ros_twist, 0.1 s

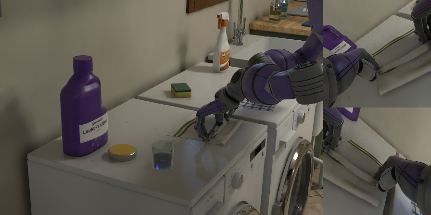R 355 -331 873, 1 -1 -100, 79 -62 2, 0, tips 15 37 122, 21 50 125, 4 50 124, -13 52 122. L 461 -196 873, 1 -2 -100, -78 62 -2, 0, tips 19 -46 121, 21 -59 126, 4 -53 123, -12 -54 122. Camera 1045 1272 1545, -26 -90 -35, -96 27 1

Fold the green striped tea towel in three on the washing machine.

right_twist: {linear: {x: 0.024, y: -0.016, z: 0.004}, angular: {x: 0.00, y: 0.00, z: 0.00}}
right_gripper: {position: 0.031}
right_thumb: {thumb_x: 0.000, thumb_y: -0.038, thumb_z: 0.004}
right_index: {index_x: -0.002, index_y: 0.044, index_z: -0.005}
right_middle: {middle_x: 0.001, middle_y: 0.034, middle_z: -0.003}
right_ring: {ring_x: 0.005, ring_y: 0.013, ring_z: -0.004}
left_twist: {linear: {x: 0.026, y: -0.016, z: 0.001}, angular: {x: 0.00, y: 0.00, z: 0.00}}
left_gripper: {position: 0.031}
left_thumb: {thumb_x: -0.005, thumb_y: 0.052, thumb_z: 0.003}
left_index: {index_x: 0.001, index_y: -0.030, index_z: -0.001}
left_middle: {middle_x: 0.001, middle_y: -0.036, middle_z: 0.004}
left_ring: {ring_x: 0.000, ring_y: 0.000, ring_z: 0.000}
